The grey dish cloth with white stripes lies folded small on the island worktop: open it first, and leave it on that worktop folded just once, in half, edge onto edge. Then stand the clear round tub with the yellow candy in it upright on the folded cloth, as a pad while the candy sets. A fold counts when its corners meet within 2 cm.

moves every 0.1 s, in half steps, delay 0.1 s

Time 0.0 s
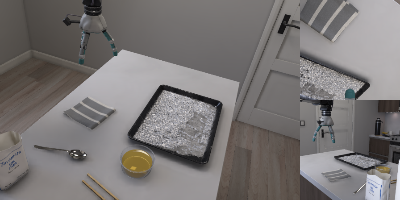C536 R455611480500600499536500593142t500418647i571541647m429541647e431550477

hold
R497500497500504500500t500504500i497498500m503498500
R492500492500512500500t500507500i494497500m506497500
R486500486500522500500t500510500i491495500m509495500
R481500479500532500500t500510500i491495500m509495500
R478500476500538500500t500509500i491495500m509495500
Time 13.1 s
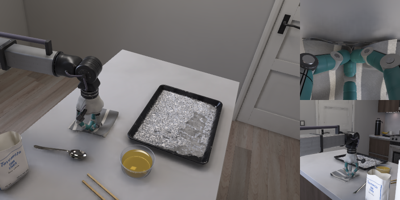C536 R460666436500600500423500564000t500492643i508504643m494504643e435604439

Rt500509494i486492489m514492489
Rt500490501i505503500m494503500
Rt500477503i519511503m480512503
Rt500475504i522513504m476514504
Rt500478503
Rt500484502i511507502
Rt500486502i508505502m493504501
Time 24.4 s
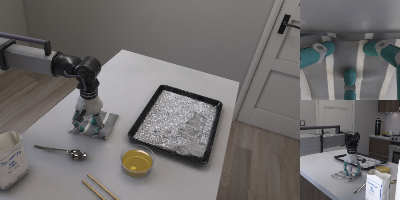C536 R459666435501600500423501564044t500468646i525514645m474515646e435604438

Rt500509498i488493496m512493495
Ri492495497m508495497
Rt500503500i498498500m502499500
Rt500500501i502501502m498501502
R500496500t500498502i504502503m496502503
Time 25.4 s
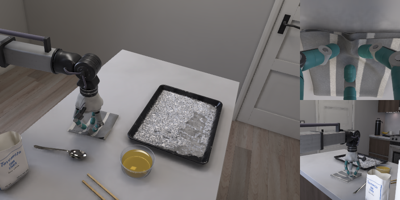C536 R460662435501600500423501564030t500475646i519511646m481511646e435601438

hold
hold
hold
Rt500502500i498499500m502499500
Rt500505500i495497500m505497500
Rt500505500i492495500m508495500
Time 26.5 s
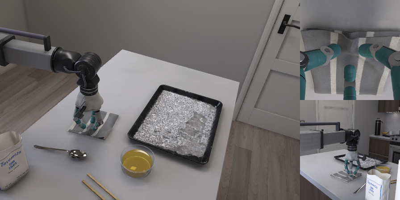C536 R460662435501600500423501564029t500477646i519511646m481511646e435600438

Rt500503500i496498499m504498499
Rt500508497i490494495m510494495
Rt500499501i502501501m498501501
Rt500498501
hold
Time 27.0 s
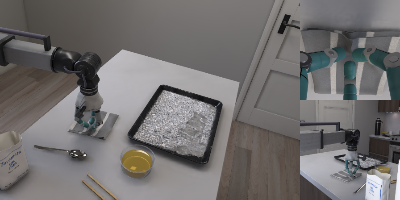C536 R460662435501600500423501564015t500482645i512507644m488507644e435600438

hold
R500504500
R500516500e500516500
R500526500e500526500
R500524500e500524500
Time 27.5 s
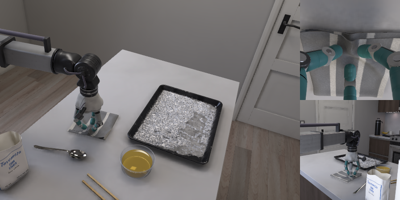C536 R460664435501600500423501564025t500479646i518510646m482510646e435602438

R500512500
hold
Ri500501500
Rt500503500i496498499m505498499
Rt500506498i492496497m509495497
Rt500510496i487493494m514492493
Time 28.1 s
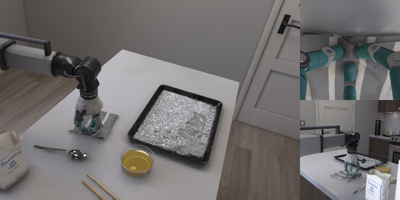C536 R460666435501600500423501564023t500480646i516509645m483510646e435605438

Rt500517491i479488486m521488486
Rt500520489i476486482m524486482
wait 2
Rt500517490
hold
R500500500497500501500i478488484
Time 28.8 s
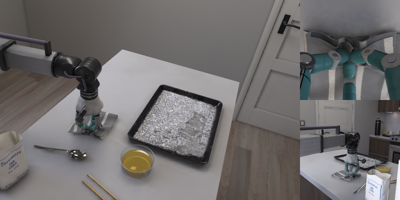C536 R460666435501600500423501564002t500490642i508504641m492503641e435605438

R500498500484500502500m522489484
R501496503471500501500
R500492504465500501500
R500486504463500500500i478487483m522488483
R500482506462500502500
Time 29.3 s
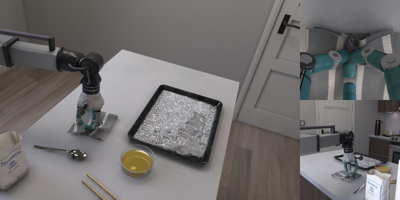C536 R460665435500598480423513563002t500490643i507504642m492503642e435605447

R500478506464500503500
R501474509464500503500
R502472510467500501500
R501480507480500501500
hold
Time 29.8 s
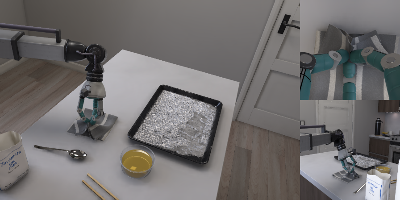C536 R460658436499587451423530556002t500490643i507504642m492503642e436605464

hold
R500500500500500500500
hold
R501496503496500500500
R501488507489500500500
R503478514480500501500
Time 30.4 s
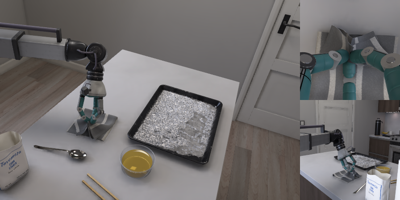C536 R460658436498586449423531555002t500490643i507504642m492503642e436605466

R504466521471500501500
R506456533464500503500
R509448547462500502500t500518489
R512448559462500502500
R515450573467500501500
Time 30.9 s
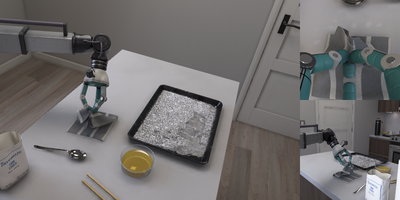C536 R461648443498570429423544546002t500490643i507504642m492503642e438605483

R519456584474500500500
R521466591482500501500
R520480593488500502500
R521490595
R520500597500500500500
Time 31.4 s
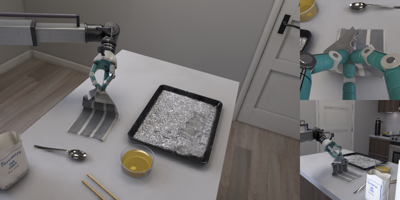C536 R466638465497554416422552535002t500490643i507504642m492503642e444605509

R519510595506500500500
R519522590513500499500
R519534586520500499500
R519544584527500498500
R518550581533500499500
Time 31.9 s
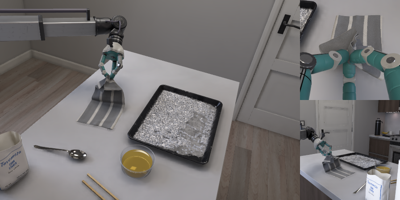C536 R471641489498560420422549539002t500490643i507504642m492503642e450605528

R517550579535500499500
R518548581535500499500
R518538577529500499500
R513524562520500499500
R509512541
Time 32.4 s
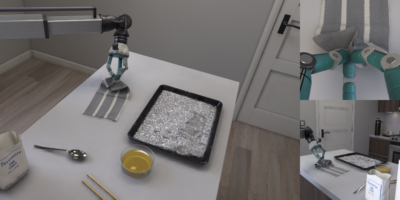C536 R476654511498580440423537551002t500490643i507504642m492503642e455605537

R503504519
hold
hold
hold
R501500503t500517490m522489484
R501500507t500508495i488493492m512494492
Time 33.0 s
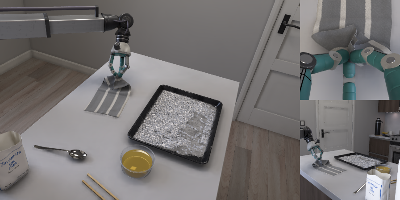C536 R477655517498582443423535553002t500490643i507504642m492503642e456605541

R504498517t500491501i506503501m494505501
R505492524494500500500t500481503i518510504m482512504
R507476531482500501500t500479504i520512505m480514505
R508466534473500502500t500486503m484510504
R505474524480500501500t500495501i507505502m493504502
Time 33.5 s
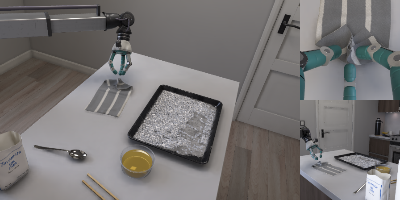C536 R478653521498579438423538551031t500474646i520511645m480511645e457605547

R501488507i502501500
R499496497
hold
R499498497t500502500i498499500m502499500
R497492486495504496500t500505500i495498500m505497500
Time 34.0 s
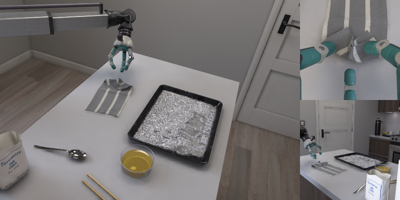C536 R479650524498573432422542547046t500469647i527515646m473516647e459605554

R493486469490510492500t500508500i492496500m508495500
R489480452485516485500t500510500i491495500m510494500
R488476441482520480500t500511500i490494500m510494500
R486482440487524475500t500504500i497498500m503498499
R487492443493524471500t500508497i490494496m511494495
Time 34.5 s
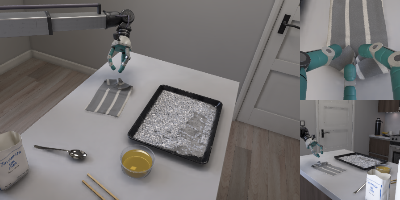C536 R477646515498567426432554550024t500480647i518510647m483510647e457604549

R489500448499524471500t500501500i499499500m502499500
R490506450501526470500t500504501i497498501m503498501
R491512455505526472500t500500501i499500500m500500501
R491516459509524473500t500512494i485491491m514492491
R492520462514524476500t500501500i499499500m501500500
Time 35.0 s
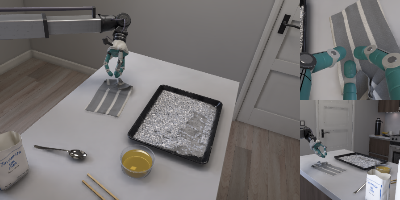C536 R474646501498567425462568562012t500486647i512507647m488507647e453605536

R493526465518524477500t500505498i495497498m505497497
R494530467522522479500t500503500i497499499m504498499
R493532471525522480500t500498501i503502502m497502502
R495534476528520484500t500496502
R496534479530520486500
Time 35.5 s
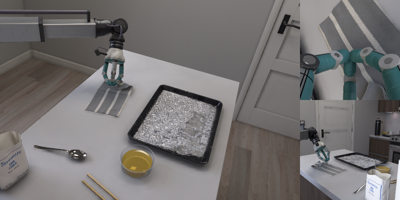C536 R472653493498579438490561579001t500491645i507504644m493504644e450605521

R497532481531518487500
R497530486532518490500m499501501
R498526490534518490500
R502524501534518492500
R506518522529516493500
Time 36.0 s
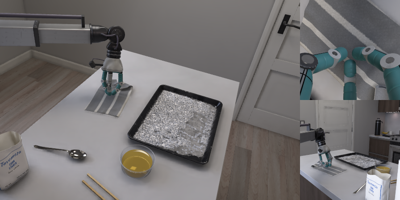C536 R471662489499593464511536593009t500487646i511506646m489507647e448605505

R511514548526512495500
R514508566519508497500
R515504569513504499500
R512506548522500498500
R506506522531500498500
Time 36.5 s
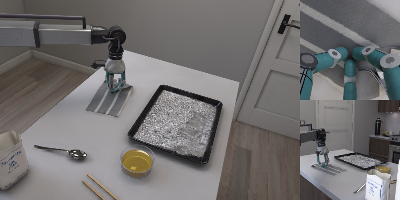C536 R474665502500599483521517596009t500487646i511506646m489507647e450605505

R500502504531500498500i501501501
R500500504522500498500i501502501
R501500503513498499500m498502501
Rt500499501i501502501
hold
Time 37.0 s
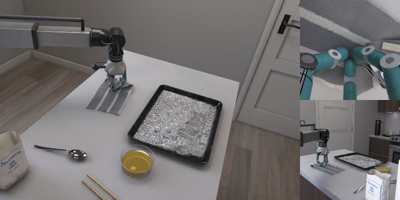C536 R475666506501600504521496598008t500488646i511506646m490506646e450605497

Ri501501500
R502502501t500496501i502501500m497502500
R501500507503500499500t500491501i506503500m494504500
R504500512505500498500t500486501i509505500m489506500
R504500517507500499500t500482501i511506500m488507500
R504500517507500499500t500480501i510506500m490506500
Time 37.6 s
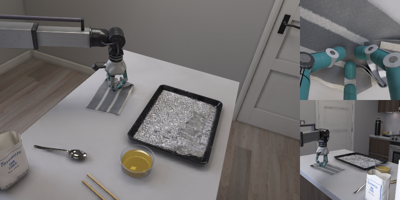C536 R475666507502600507521493598019t500483646i515509646m484509646e450605497

R504500517t500479500i510506500m491505500
R504502517497500501500t500477500i510506500m492505500
R504502517t500476500i510506500m491505500
R504502517497500501500t500476500i510506500m490506500
R505502515497500501500t500476500i510506500m490506500
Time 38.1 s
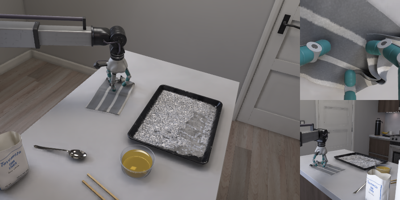C536 R476666512502600508521492597056t500460644i530517646m470517646e451605501

R505502515t500478500i511506500m489506500
R505500515498500499500t500480499i511506500m489506500
R505500515t500483499i513508500m489506500
R504500517500500500500t500486499i515509499m489507500
R502500516t500490500i517510499m488507500
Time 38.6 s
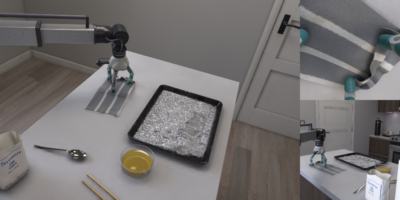C536 R477666517501600505521495598099t500430643i544525646m455526646e453605507

R502500516498500499500t500492500i518511498m489506500
R504500517t500492500i518510497m489506500
R503500514i508504500m490506500
R502500510t500507503i499499501m495503500
R502500505t500512504i494497502
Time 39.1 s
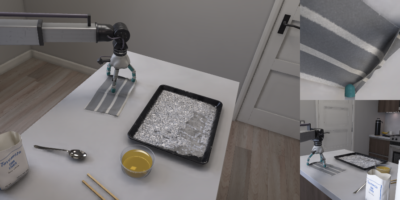C536 R478666521501600504521496598140t500415643i569540644m439535647e454605511

R501500503499500502500t500513504
Rt500511503i495497502m504498501
Rt500514503i489494503m510494502
Rt500519503i482489504m518490503
R501496503t500520503i480489503m519489502
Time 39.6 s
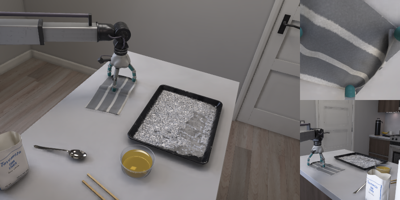C536 R478666521501600502521498598126t500425646i561535647m440534648e454605512

R501482503t500516502i487492501m513493501e498480495
R502464501t500507500i497498499m504498499e497466492
R499446497i503502498m497502498e497454492
R498440499503500499500t500501498i504502498m497502498e498452495
R500440500t500495499i509505498m490506498e497454497
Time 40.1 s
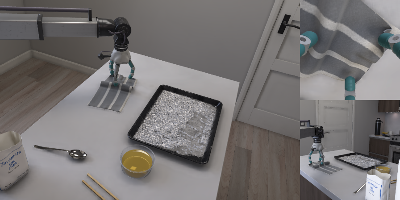C536 R478660522501600503521497598091t500442648i545526649m455526649e454598512

R500444500t500491499i511506498m488507499e500454500
R500516500t500487499i513507499m487507499e501490503
Rt500489499i510506499m490506499e501530503
hold
Rt500497500
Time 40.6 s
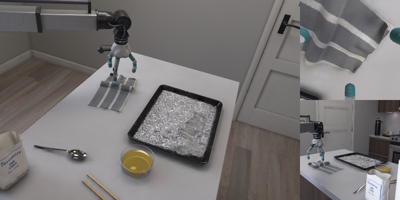C536 R478655522501600504521496598121t500431647i559534647m441534647e454593512

hold
R500496500
R500488500e500488500
R500474500e500474500
R500462500e500462500
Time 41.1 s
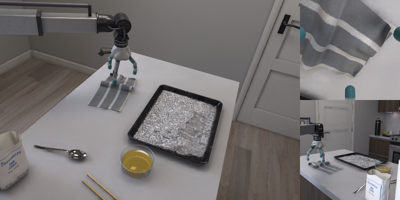C536 R478656522501600504521496598127t500428646i562536646m438536646e454594512

R500462500e500462500
R500472500e500472500
hold
hold
hold
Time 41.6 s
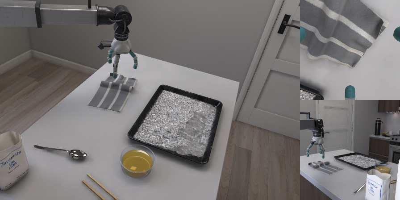C536 R478648522501600504521496598127t500428646i562536646m438536646e454587512

hold
R491498511507500499500t500504500i499499500m501499500
R485498522512500498500t500507500i496498500m504497500
R487498516510500498500t500510500i493496500m507496500
Rt500511500i491495500m509495500
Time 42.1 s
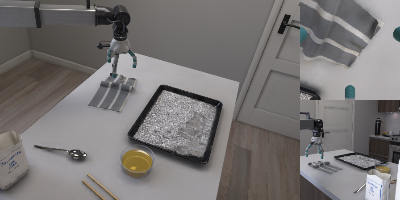C536 R477648524502600508521492597123t500431647i561535646m439535646e452587511

Ri490494500m510494500
Rt500505500i490494500m510494500
Rt500504500i490494500m511494500
Rt500505500i490494500m511494500
Rt500506500i489494500m511494500
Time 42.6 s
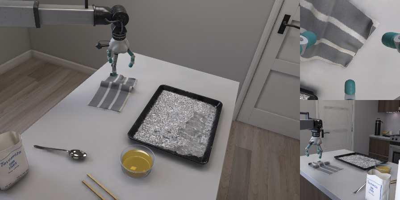C536 R476648525502599510521490597094t500443647i547527646m453527646e451587511

Rt500508500i489494500m510494500
Rt500508500i490494500m510494500
Rt500509500i490494500m510494500
Rt500509500i490494500m510494500
Rt500510500i490494500m510494500
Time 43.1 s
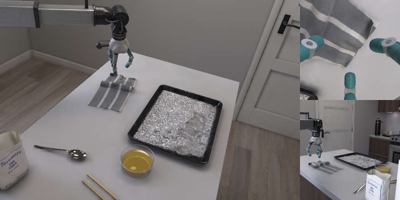C536 R476648525502599510521490597064t500454647i532518647m468518646e451587511

R500502500t500511500i496498500m504498500
R500514500t500511500i496498500m504498500e500514500
R500530500t500512500i497499500m502499500e500530500
R500546500t500504499i493496498m507496498e501542503
R500556500t500501500i499500500m500499500e501546503
